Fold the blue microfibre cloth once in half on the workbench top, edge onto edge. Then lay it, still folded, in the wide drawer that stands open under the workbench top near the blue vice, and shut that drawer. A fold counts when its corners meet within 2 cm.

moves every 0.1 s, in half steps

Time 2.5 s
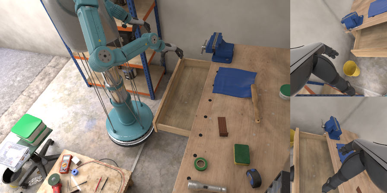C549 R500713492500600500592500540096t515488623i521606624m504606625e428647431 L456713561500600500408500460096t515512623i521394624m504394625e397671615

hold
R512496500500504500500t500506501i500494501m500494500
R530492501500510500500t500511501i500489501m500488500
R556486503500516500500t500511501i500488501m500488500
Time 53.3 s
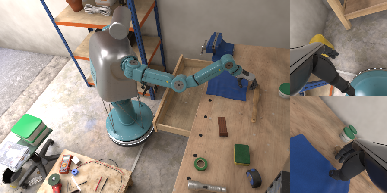C549 R602761468505600498595495468035t515522624i521572625m504572625e509743472 L448855557474596489412471462096t515512623i521394624m504394625e398807615

R492480535507512519500
R495482534507510519500
R498488524504506513500
R500496510501504506500
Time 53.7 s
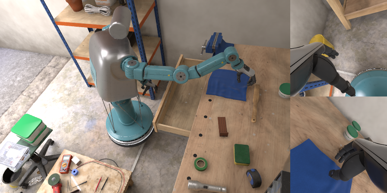C549 R600758474493600502592507462035t515522624i521572625m504572625e513734481 L448855557474596489412471462096t515512623i521394624m504394625e398807615

hold
hold
R506514499
R511526498
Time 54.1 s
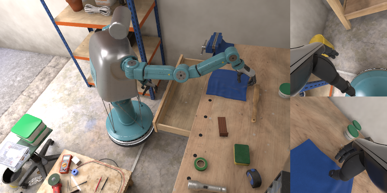C549 R601760474493600503592508462035t515522624i521572625m504572625e514733482 L448855557474596488412471462096t515512623i521394624m504394625e398807615

R512532498500502498500
R512530500
R508518501
R502506500
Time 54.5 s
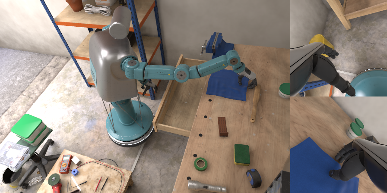C549 R603764474494600503592507461035t515522624i521572625m504572625e514734483 L448855557474596488412471462096t515512623i521394624m504394625e398807615

hold
hold
hold
R500502500
R500504500
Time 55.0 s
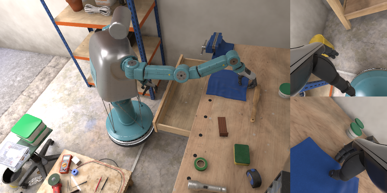C549 R603765474494600503592507461035t515522624i521572625m504572625e514735483 L448855557474596488412471462096t515512623i521394624m504394625e398807615

R500506500
hold
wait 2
Rt500506500i500496500m500495500
hold
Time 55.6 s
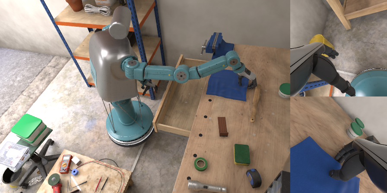C549 R603765474494600503592507461033t515523624i521571625m504571625e514735483 L448855557474596488412471462096t515512623i521394624m504394625e398807615

Rt500506500i500496500m500495500
R500502500t500505500i500496500m500495500
R500504500t500505500i500496500m500495500
R500506500t500505500i500495500m500495500
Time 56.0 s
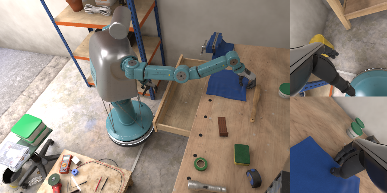C549 R603765474494600503592507461020t515530625i521565625m504564625e514735483 L448855557474596488412471462096t515512623i521394624m504394625e398807615

Rt500505500i500495500m500495500
R502506500t500505500i500495500m500495500
Rt500506500i500495500m500494500
R500508500t500507499i500495500m500494500
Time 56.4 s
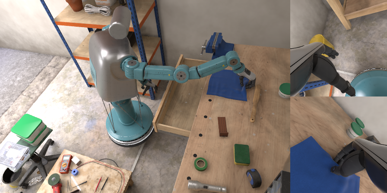C549 R603765474494600503592507461010t515533625i521559625m504557626e514735483 L448855557474596488412471462096t515512623i521394624m504394625e398807615

R500508498t500508499i500495500m500494500
Rt500503499i500495500m500494499
R502508498i500494500m500494499
Ri500494499m500494499
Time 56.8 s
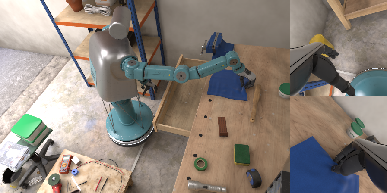C549 R603766474494600503592507461003t515535625i521554626m504551626e514735483 L448855557474596488412471462096t515512623i521394624m504394625e398807615

Ri500493498
Rt501511497i499493497m501497498
Rt503526490i498484493m501492495
Rt505539481i497476487m501487492
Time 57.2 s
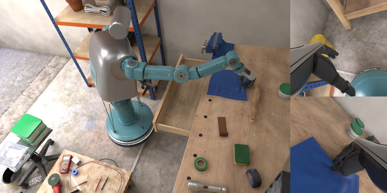C549 R603766474494600503592507461000t515536625i521551625m504550626e514735483 L448855557474596488412471462096t515512623i521394624m504394625e398807615

Rt506541477i497474485m501486491
hold
hold
R491492503495500491500t506540478
R481482507491500482500i497474486m501486492
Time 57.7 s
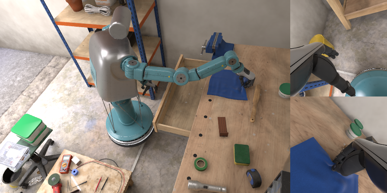C549 R602764474498600501592502461000t515537624i521550625m504549625e513738481 L448856557474596488412471462096t515512623i521394624m504394625e398807615

R468478511488500474500 L500500500
R459478516487498468500i497473485
R457486517485498465500t506541478m501485491
R457492517485500465500
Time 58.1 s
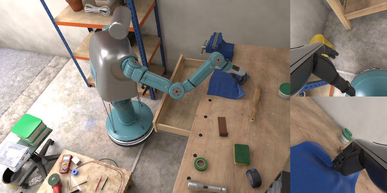C549 R595761477522597490590476463000t515537624i521551625m504550626e505754468 L448855557474596488412471462096t515512623i521394624m504394625e398807615

R450498520485500465500
R441500525487500466500
R424498533490500472500
R407498538493500481500
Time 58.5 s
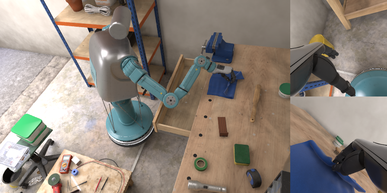C549 R582760483543588482582453466000t515538624i521551626m504550626e494762457 L448855557474596488412471462096t515512623i521394624m504394625e398807615

R400498541496500489500
R405502538
R426506531e486504488
R448508520
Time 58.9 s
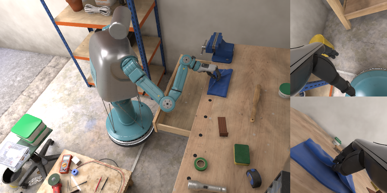C549 R565760490546587481580450467000t515538624i521551626m504550626e488765453 L448855557474596488412471462096t515512623i521394624m504394625e398807615

R472506510
R491502503500500500500
R500500500
hold
Rt506539478i497473485
R498500502t504528487i498483492m501494495
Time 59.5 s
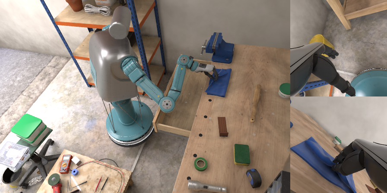C549 R562761491546587481580450467000t515538624i521551626m504550626e487765452 L448855557474596488412471462096t515512623i521394624m504394625e398807615

R495500503t501504497i500507500m500511499
R491500503t500486500i499514499m500516500
R491496503t500481500i499521499m500520499
R493480503t500481501i499519499m500514500
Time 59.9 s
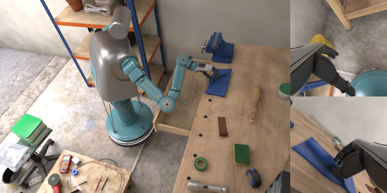C549 R561760491546587481580450467023t515528624i521565625m504566625e487765452 L448855557474596488412471462096t515512623i521394624m504394625e398807615

R495462503500500502500t500492500i500509500m500507500
R504448503504500511500t500499500i500501500
R512446504509502522500
R517462507512500528500
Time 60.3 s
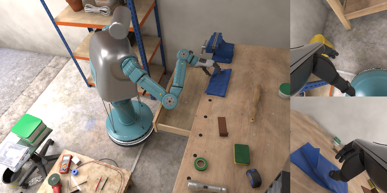C549 R561752492542589482582455466038t515520624i521573625m504573625e494761457 L448855557474596489412471462096t515512623i521394624m504394625e398807615

R519482507511500532500
R517494505512500528500e529472523
R513496506509498520500e517468505
R506498501504500511500e507478497
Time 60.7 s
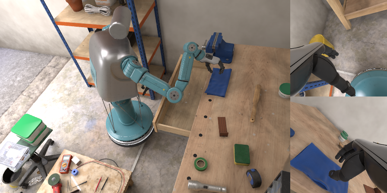C549 R564749494520597491590478463037t515521624i521573625m504573625e501755462 L448855557474596489412471462096t515512623i521394624m504394625e398807615

hold
hold
R500500500
R500500500500498498500t500497500i500503500m500503500
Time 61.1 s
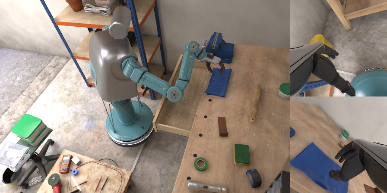C549 R564749494519598491590480462037t515521624i521573625m504573625e501754462 L448855557474596488412471462096t515512623i521394624m504394625e398807615

R499500496500490500500e489492478
R498502489500480502500e478482458
R497504481499472504500e469484451
R497506479499466504500
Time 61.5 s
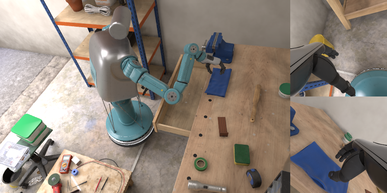C549 R564749492519598493595480474043t515518624i521576625m504576625e497752456 L448855557474596488412471462096t515512623i521394624m504394625e398807615

R496506477499462506500
R496506477499462506500
R496504477499462504500
R497506479499462504500
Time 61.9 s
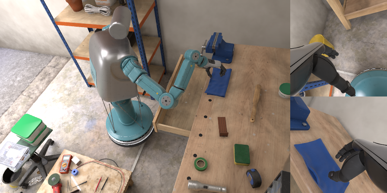C549 R563750487516599497599484502043t515518624i521576625m504576625e490750447 L448855557474596488412471462096t515512623i521394624m504394625e398807615

R498506477497462504500
R496506477497462506500
R496506477499462506500
R497506479499462506500
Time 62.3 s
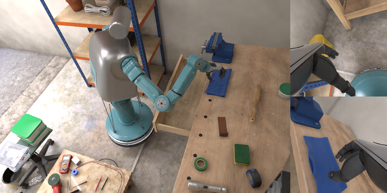C549 R562752483513599500595487530043t515518624i521576625m504576625e485749442 L448855557474596488412471462096t515512623i521394624m504394625e398807615

R497506479499462504500
R495506479499462504500
R496506477497462506500
R498506477497462506500
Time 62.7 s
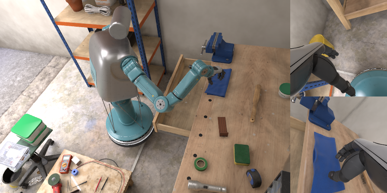C549 R561753478509600502583491555043t515518624i521576625m504576625e484749442 L448855557474596488412471462096t515512623i521394624m504394625e398807615

R497506479497462504500
R495506479497462504500
R495506479497462506500
R497506479499462506500
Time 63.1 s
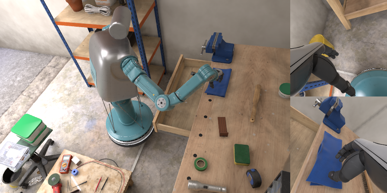C549 R560754474505600503565494576043t515518624i521576625m504576625e486747443 L448855557474596488412471462096t515512623i521394624m504394625e398807615

R497506479499462506500
R497506479497464506500
R497504483497468504500
R498502489498476502500
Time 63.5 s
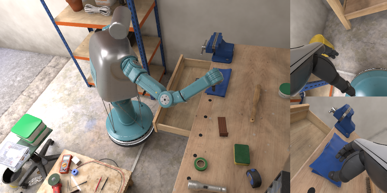C549 R559755470501600503543497590043t515518624i521576625m504576625e492744447 L448855557474596489412471462096t515512623i521394624m504394625e398807615

R499502494498488502500
hold
R500500500500500500500
hold
R500502500
